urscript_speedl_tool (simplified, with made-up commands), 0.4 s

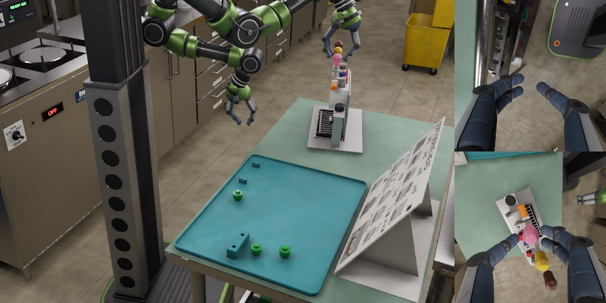R 354 568 1553, -11 99 1, -88 -10 47, 34, tips 0 -26 146, 12 25 147, -12 25 146. L 60 862 1663, 19 98 -4, -96 19 20, 20, tips 0 19 145, 12 -18 147, -12 -18 147. Base. Camera 1772, 0 51 86, 100 0 0

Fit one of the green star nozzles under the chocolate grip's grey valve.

right: speedl(in_tool([0.058, 0.044, -0.038, 0.00, 0.00, 0.00]), a=5)
right: rq_move(186)
right: set_thumb([0.000, 0.000, 0.000])
right: set_index([0.000, 0.000, 0.000])
right: set_middle([0.000, 0.000, 0.000])
left: speedl(in_tool([0.000, 0.000, 0.000, 0.00, 0.00, 0.00]), a=5)
left: rq_move(213)
left: set_thumb([0.000, 0.000, 0.000])
left: set_index([0.000, 0.000, 0.000])
left: set_middle([0.000, 0.000, 0.000])
set_base([0.000, 0.000, 0.000])
